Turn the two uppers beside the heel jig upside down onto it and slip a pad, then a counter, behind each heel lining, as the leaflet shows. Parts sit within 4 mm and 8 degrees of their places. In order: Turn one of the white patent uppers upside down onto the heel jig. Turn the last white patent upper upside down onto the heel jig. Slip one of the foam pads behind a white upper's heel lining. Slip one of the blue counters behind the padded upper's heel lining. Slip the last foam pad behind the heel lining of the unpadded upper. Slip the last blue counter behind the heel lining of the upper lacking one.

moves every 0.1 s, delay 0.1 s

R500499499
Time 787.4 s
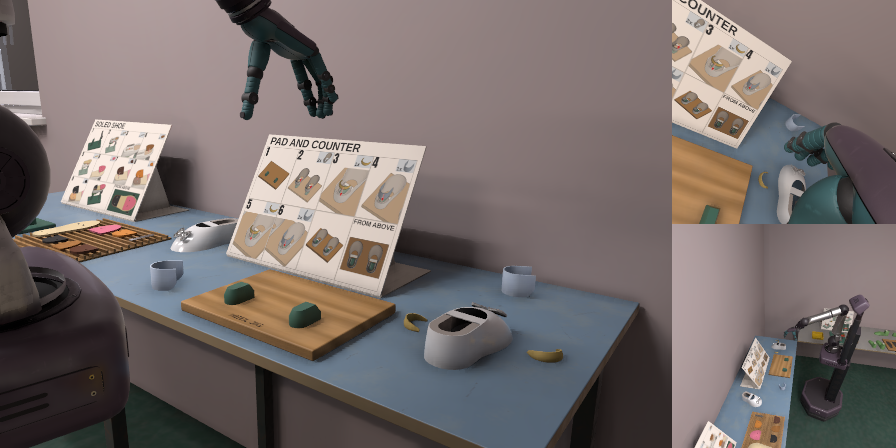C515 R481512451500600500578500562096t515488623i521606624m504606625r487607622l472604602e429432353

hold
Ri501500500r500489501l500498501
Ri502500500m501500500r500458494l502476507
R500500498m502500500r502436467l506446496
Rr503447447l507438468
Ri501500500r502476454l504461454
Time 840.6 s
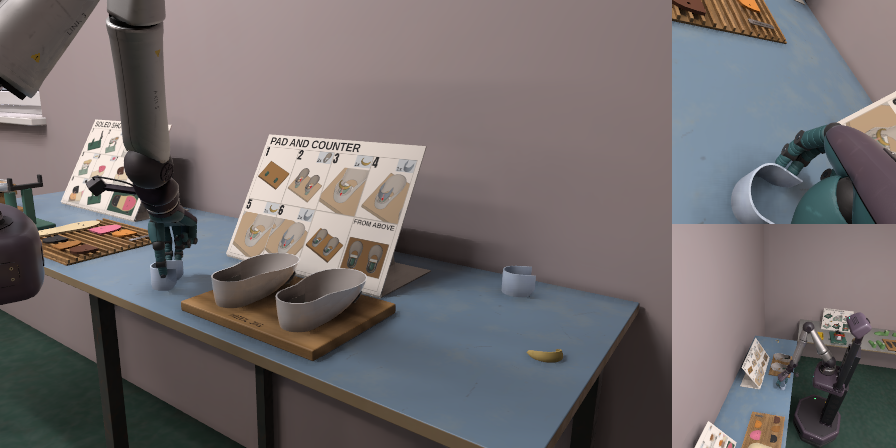C515 R419587504500600500499500600055t515512624i524582626m506582626r490541566l479539559e433455441

Rt500504500i500495500m500494500
Rt500502500i500499500m500499500
Rt500507500i500498500m500498499r500500499l500500499
Rt500508499r500500497l501500497
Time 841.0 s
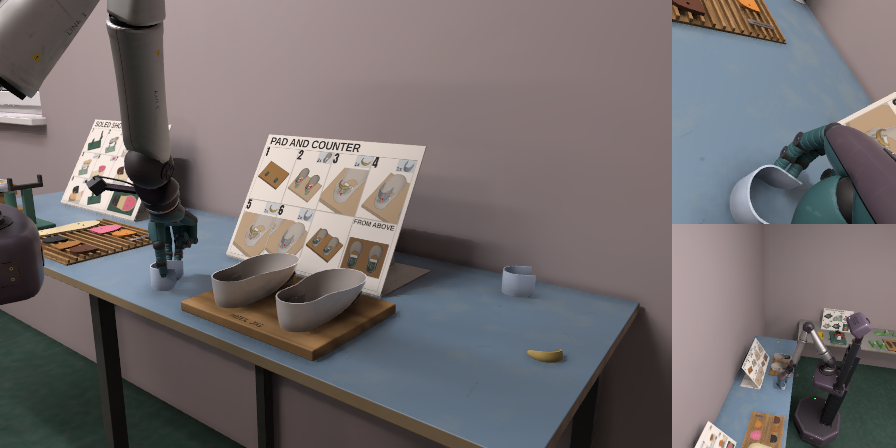C515 R419587504500600500499500600051t515512625i524578626m506578626r490541566l479539559e433455441

Rt500509499i499496499m500496499
R499497499m500495499r500500497
R499486499r500500497l500500498
R499474499t501508499l500500498
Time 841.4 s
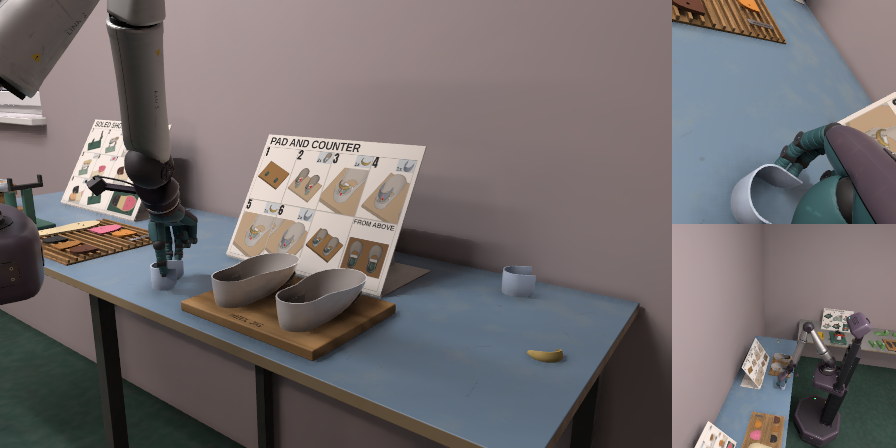C515 R419587504500600500499500600050t515514624i524579625m506579625r490540563l479539557e433455441

R499475498i500496500r500500497l500500498
Rr500501497l500501498
hold
R500498500
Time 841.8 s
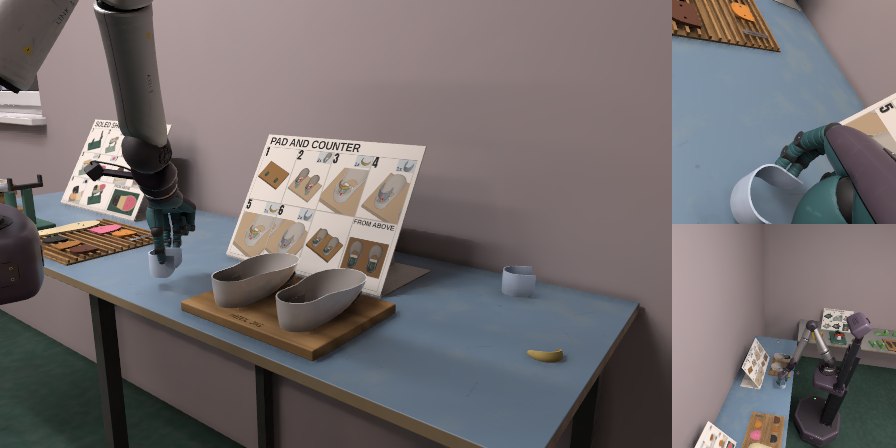C515 R419580504500600500499500600050t515514624i524578625m506578625r490541559l479540554e430451436

Rr500501499l500501499
hold
hold
R504488496500495500500
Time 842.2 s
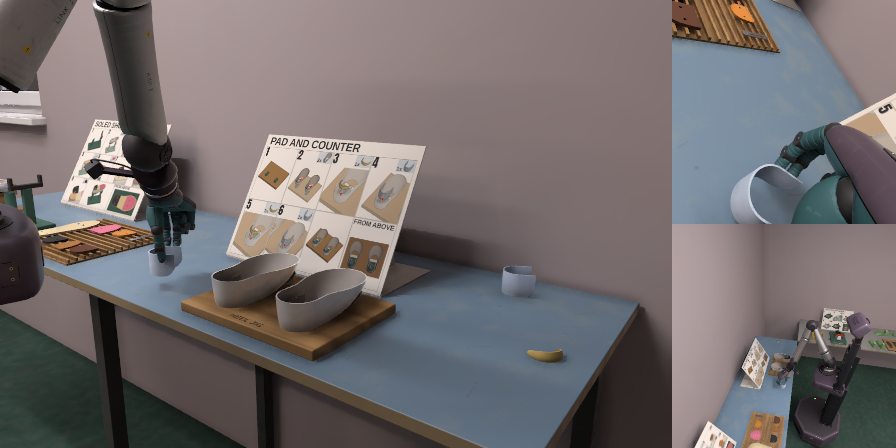C515 R419580504500600500499500600050t515514624i524578625m507578625r490542558l478541553e429450436

R508478493500490500500
R517471486500485500500
R524472480500482500500
R531474475500480501500e542535414
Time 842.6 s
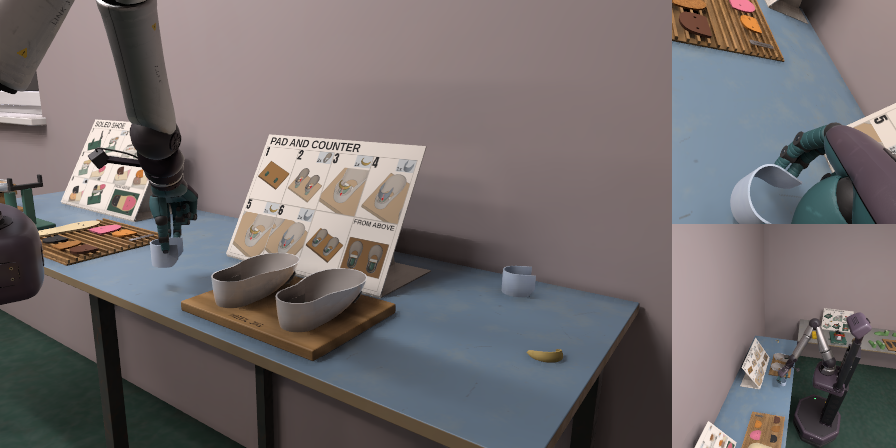C515 R421574502500600499488501599050t515514624i524578625m507578625r490542558l478541553e433451426

R542476467500474501500
R553477458501468501500
R561482452501464500500
R564487450501463501500
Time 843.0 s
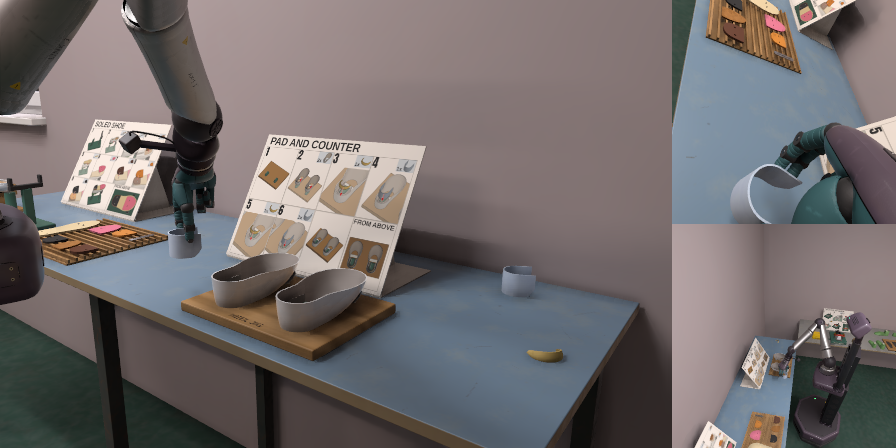C515 R435567492500600499460501592050t515514624i524578625m507578625r490542558l478541553e447465398

R557495454500465501500
R548501461500468501500
R532509472499474501500
R519514484499481500500
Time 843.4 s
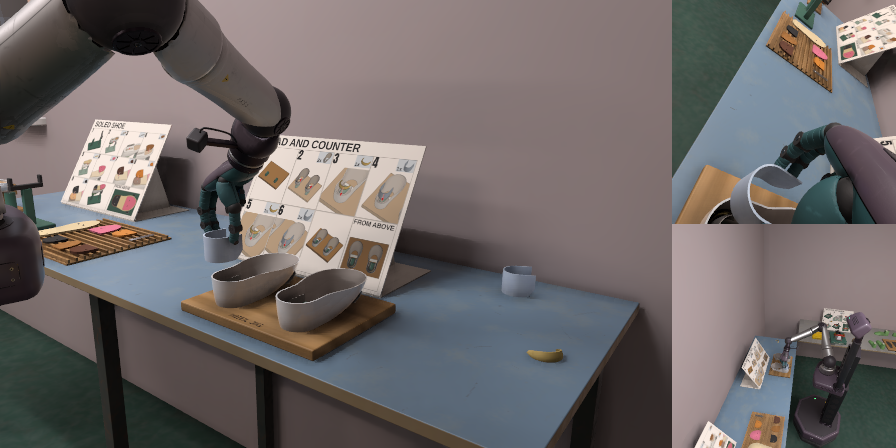C515 R453565477500600500429500571050t515514624i524578625m507578625r490542558l478541553e453484380

R507514493499489500500
R502509498
hold
hold
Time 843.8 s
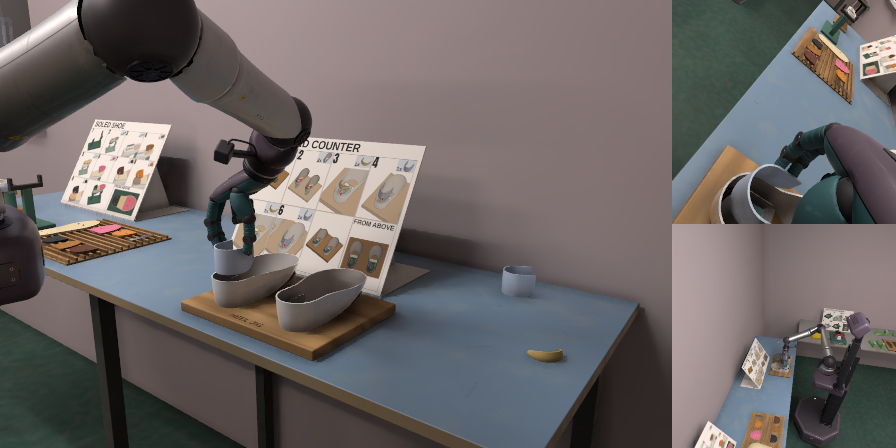C515 R456569475500600500421500561050t515514624i524578625m507578625r490542558l478541553e456490381

hold
R499508499
R499515498
R499519498500499500500
R499518499
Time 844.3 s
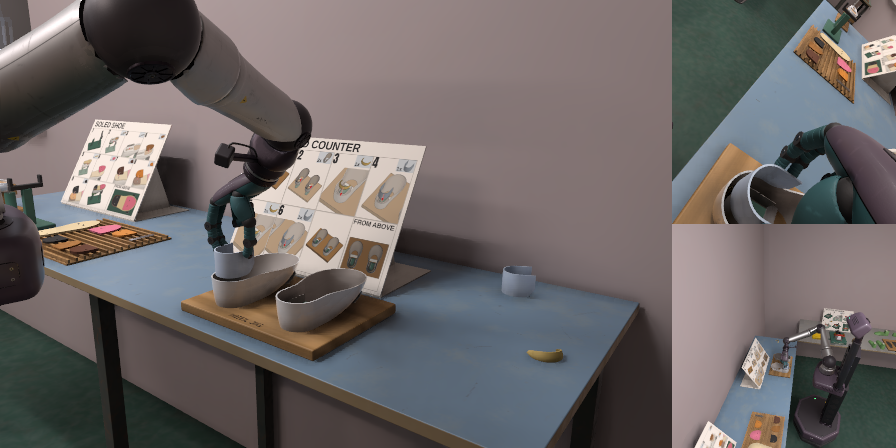C515 R456571474500600500421500561050t515514624i524578625m507578625r490542558l478541553e456491381

R499517499
R499514499t500506500i500497500m500497500
R499510499t500502500i500499500m500499500
Rt500499500i500501500m500501500
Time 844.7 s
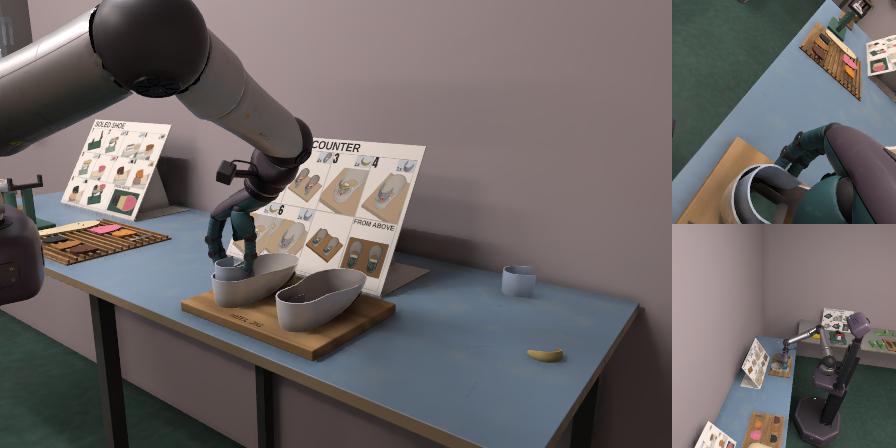C515 R456576474500600500420500560050t515514624i524578625m507579625r490542558l478541553e457494382

Rt500497500i500503500m500503500
Rt500495500i500505500m500505500
Rt500495500i500506500m500506500r500500502l501498502
Rt500498500i500504500m500504500l500499504
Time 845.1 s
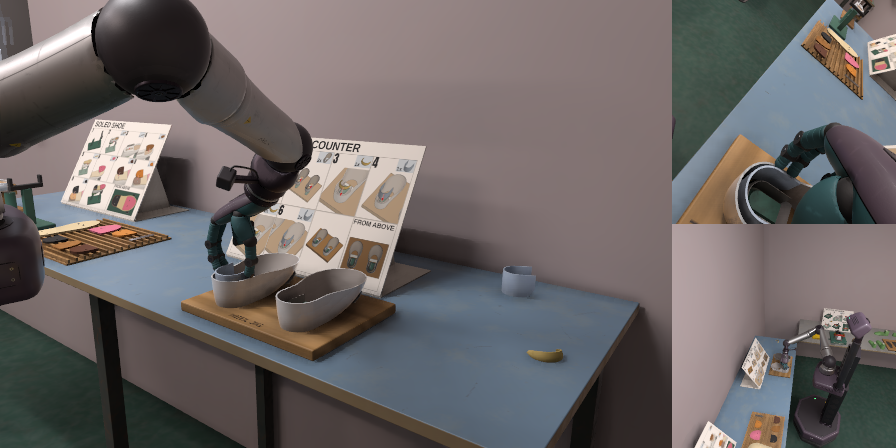C515 R456578474500600500420500560056t515511624i524581626m507581626r490542558l478541553e458494382

Rr500498506
Rr500499505l500500503
Rr500499505
Rr500500502l500500502
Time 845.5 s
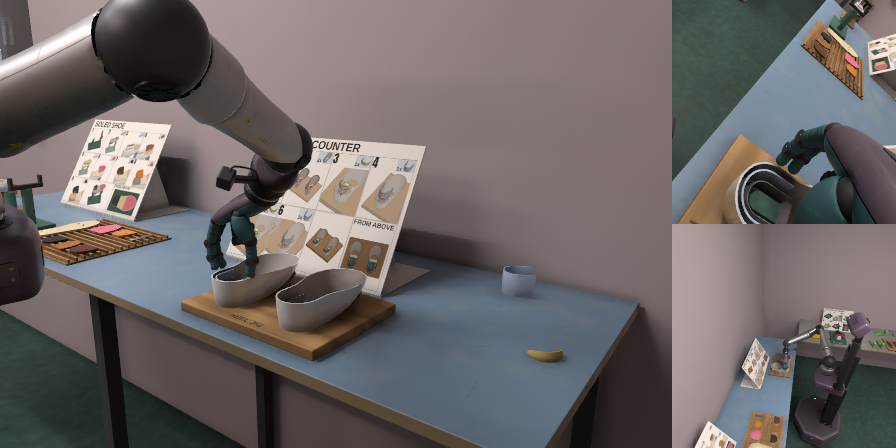C515 R456578474500600500420500560062t515508624i524585626m507585626r490540563l478540557e458494382

Rr500500502l500500502
hold
hold
R499486500l501499501
R499474500
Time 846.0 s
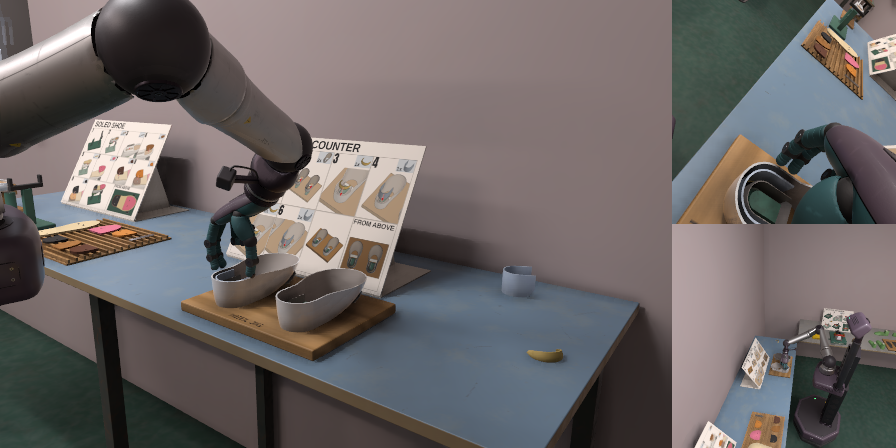C515 R456578474500600500420500560062t515509624i524585626m507585626r490540566l478540559e458494382

R499473500
hold
hold
R499498499
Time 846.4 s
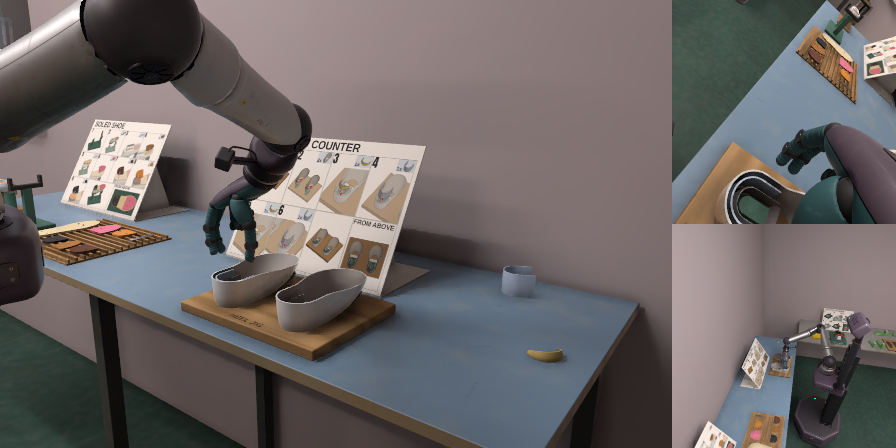C515 R456571474500600500420500560062t515509624i524585626m507585626r490540566l479539560e456490381

hold
hold
B501497500
B504490500
B509479500
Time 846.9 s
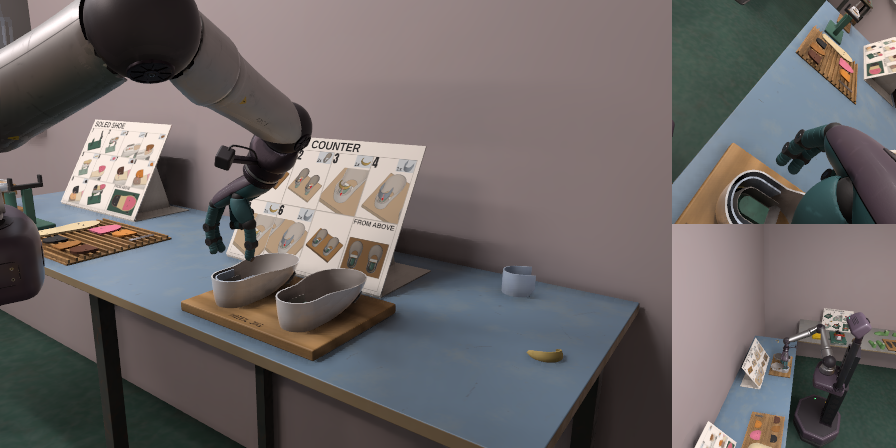C515 R457570474500600500420500560062t515509624i524585626m507585626r490540566l479539560e456490381

B513468500
B517458499
B520449499
B523443499
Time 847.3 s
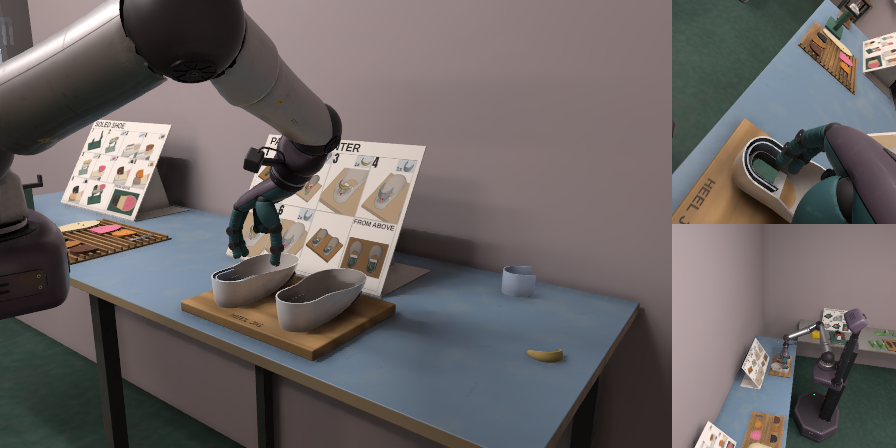C515 R470571466500600500420500561062t515509624i524585626m507585626r490540566l479539560e467490374

B525439500
B526437499
B526437499
B525439499
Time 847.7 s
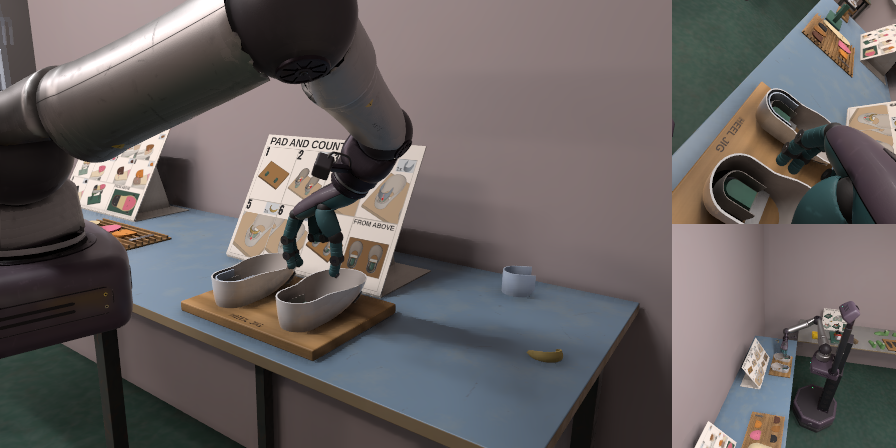C515 R494571452500600500421500561062t515509624i524585626m507585626r490540566l479539560e491490361

B523443500
B520449500
B517457499
R498499501 B513467499
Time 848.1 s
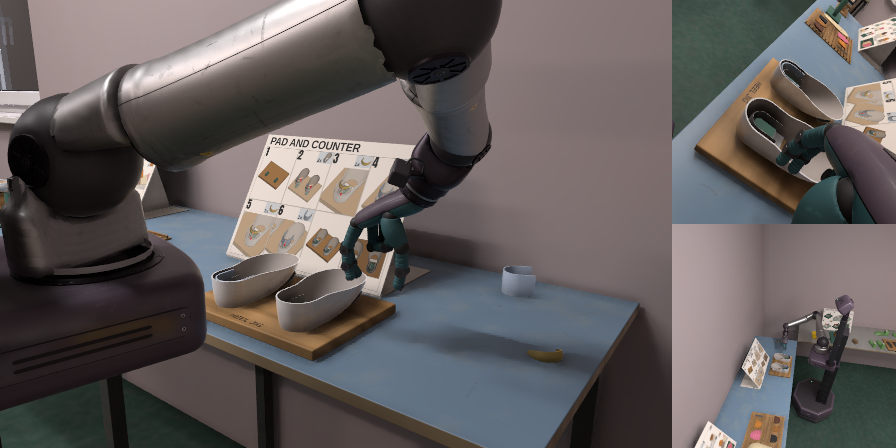C515 R516571439500600500421500561062t515509624i524585626m507585626r490540566l479539560e513490348

B509478500
B505489500
hold
hold
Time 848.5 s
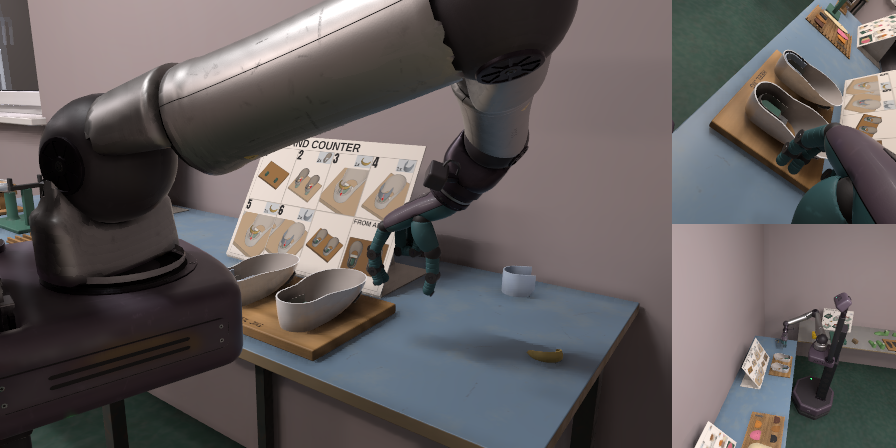C515 R524571435500600500421500561062t515509624i524585626m507585626r490540566l479539560e523490342

hold
hold
R506490499500505500500
R514480497500511500500t500505500i500495500m500495500
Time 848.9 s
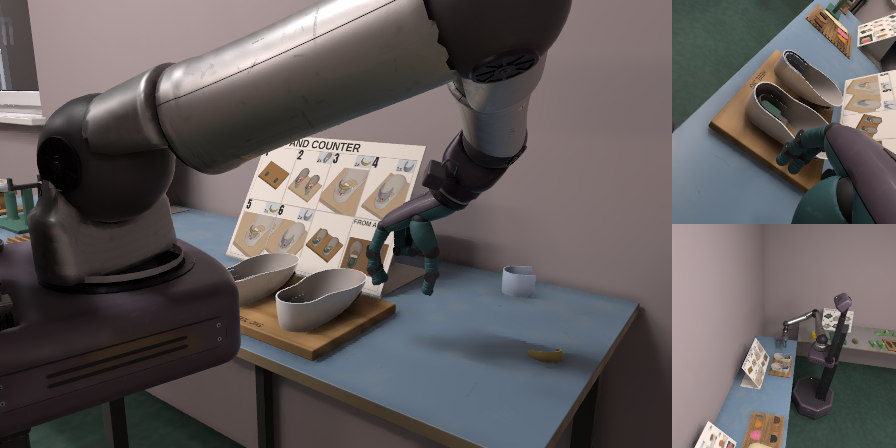C515 R523570435500600500421500561062t515509624i524585626m507585626r490540566l479539560e523490342

R532474494500519500500
R550476489500525500500t500511500i500490500m500489500
R565484487500529500500t500511500i500488500m500487500
R575493486500531500500t500511500i500488500m500487500
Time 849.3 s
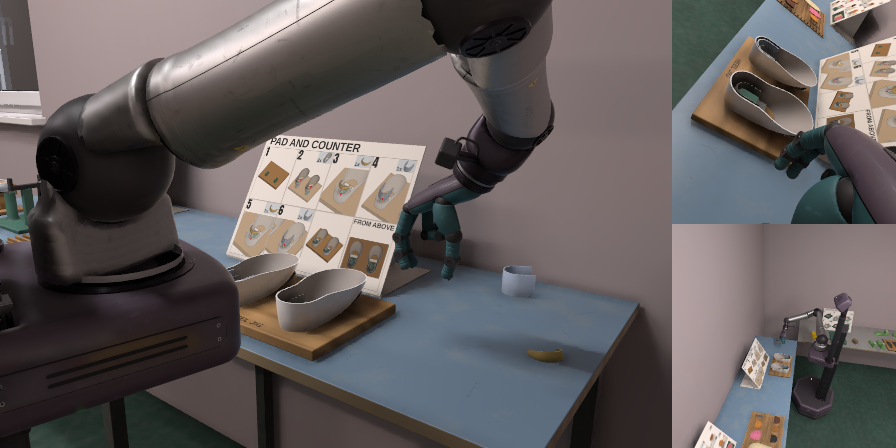C515 R534563433500600500435500576047t515516624i524578626m507577626r490540566l479539560e520486339

R578503487500532500500t500510500i500488500m500489500
R578512488500532499500t500509500i500494500e506513501
R574522489500531499500t500503500i500495500
R567531490500530499500t500504500
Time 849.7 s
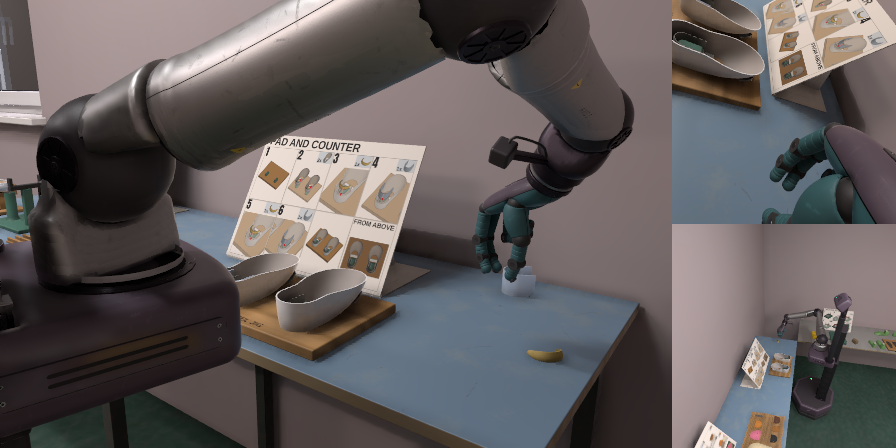C515 R559564429499600500465500594022t515528625i524565626m507564626r490540566l479539560e520487338

R551537492500525499500t500502499i499497499m500497499l500500499
R534538494500519499500t500502500i499500500m500499500l500501500
R517529497500512499500l500501500
Ri500501500m500501500l500500501
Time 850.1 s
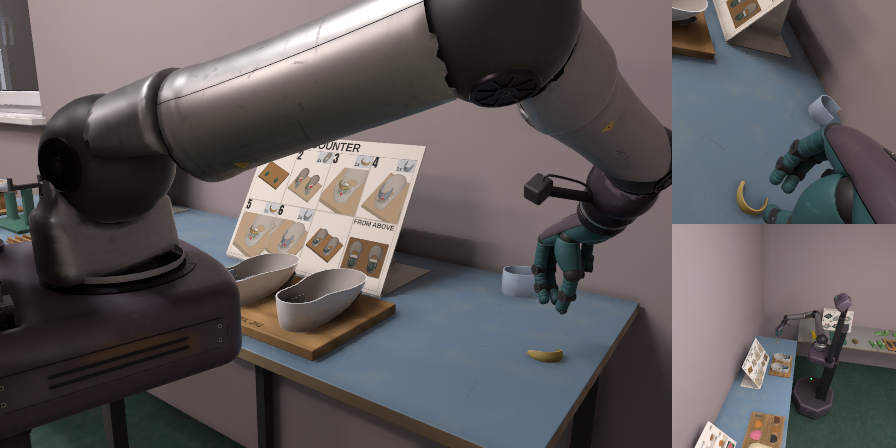C515 R575576426499600500491500600017t515530624i523563625m507562625r490540566l479539559e523494340

hold
Rl500499500
hold
hold
hold
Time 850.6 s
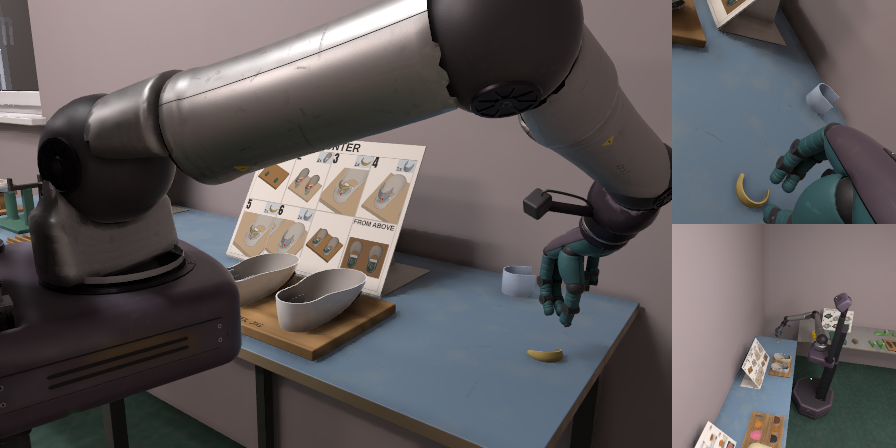C515 R576578426500600500494500600018t515530625i523563625m507563625r490540566l479539560e524495340

hold
R498499501
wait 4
R498511502500499500500
R496523503
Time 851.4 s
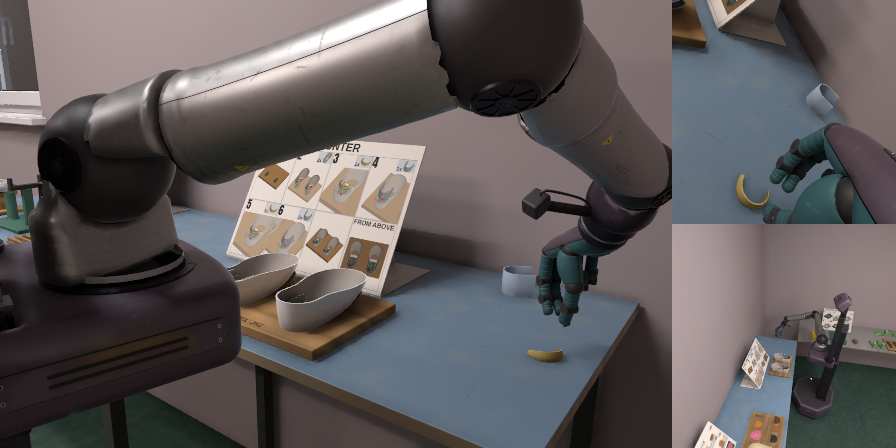C515 R576578426500600500494500600018t515530625i523563625m507563625r490540566l479539560e524495340

R496533504
R496534503t500501500
R498530502t500506499i500498500m500497499r500500499l500501499
R498523501t500501500i500501500m500499500r499500500l500501500
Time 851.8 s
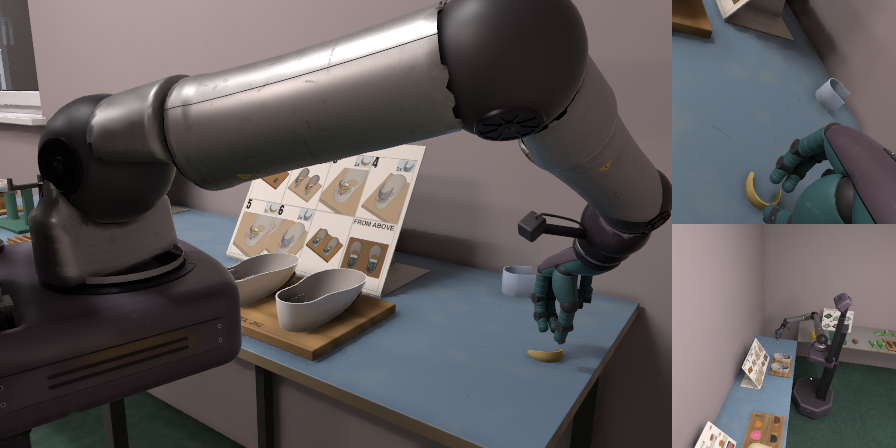C515 R575587427499600500493500600018t515530625i523563625m507563625r490540566l479539560e525500341

R499514500t500504499i500499500m500498500r500500499l500500499
R499507499500500499500t500498500m500500501r500500501l501500500
hold
Rt500503500i500496500m500495500
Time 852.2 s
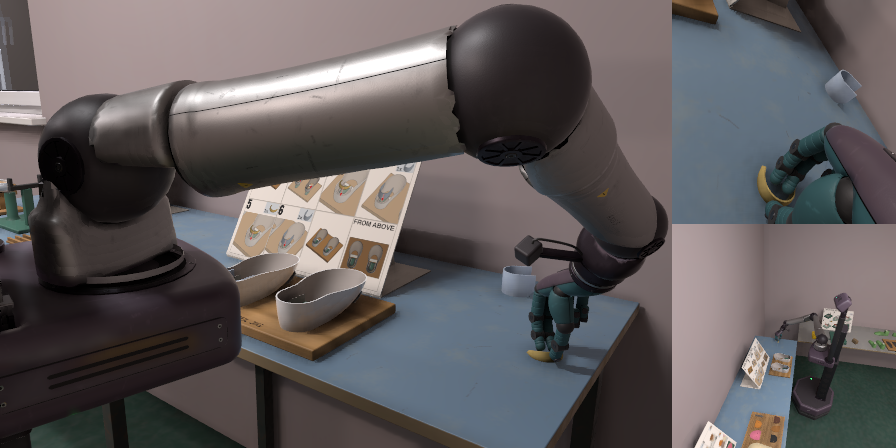C515 R575593428500600500493500600013t515534624i523563625m507561625r490540566l478539559e526504342

Rt500503500
Rt500504500i500496500m500494499
R499500501t500503500i500495500m500494500
Rt500503500m500495500
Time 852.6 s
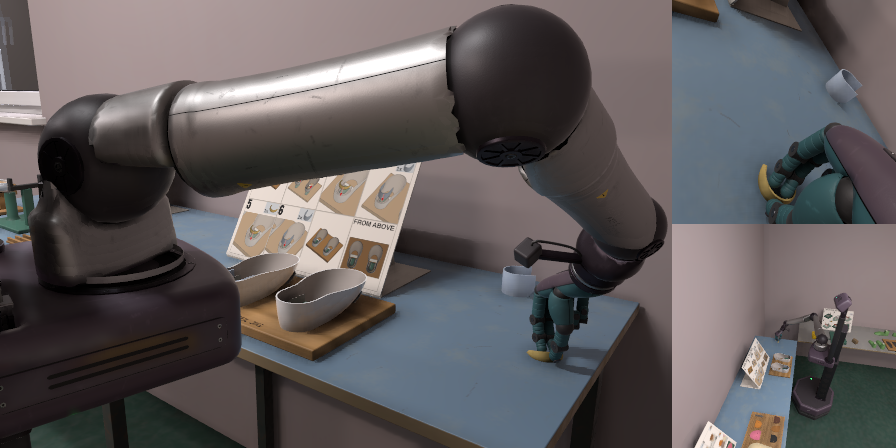C515 R575593427500600500493500600007t515535624i523559625m507557625r490540566l479539559e526504342

Rt500503500i500495500m500495500
R499499500t500499500i500498500m500499500
Rt500504498i500498499m499498498r500500499
Rt500506498m499498498r500500497l500500498
